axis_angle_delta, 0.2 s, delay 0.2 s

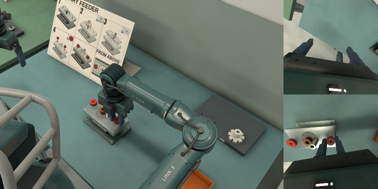R 416 -63 88, 0 0 -100, -22 -97 0, 27. L 473 396 179, 0 0 -100, 0 -100 0, 110. Base. Camera -117 -350 874, 63 23 -74, 35 -94 0

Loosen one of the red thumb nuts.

right position: 0.0 -0.1 0.0; rotation: 0.00 0.00 1.00 48.8; gripper: 4.2
left position: 0.0 0.0 0.0
base: 0.0 0.0 0.0
